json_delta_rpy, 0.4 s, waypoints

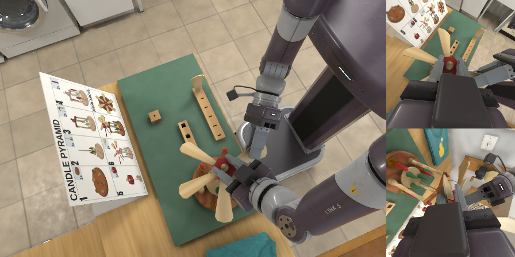R 425 145 269, 55 70 -46, -5 57 82, 21. L 509 155 297, 26 -72 -64, -94 -35 1, 34. Camera 610 260 932, -10 -33 -94, -92 39 -4

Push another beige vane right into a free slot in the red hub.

{"right": {"position": {"x": -30.1, "y": -57.4, "z": 22.5}, "rotation": {"roll": 6.7, "pitch": 7.0, "yaw": -10.5}}, "left": {"position": {"x": 0.2, "y": -0.3, "z": 0.2}, "rotation": {"roll": -0.2, "pitch": -0.3, "yaw": 18.6}}}
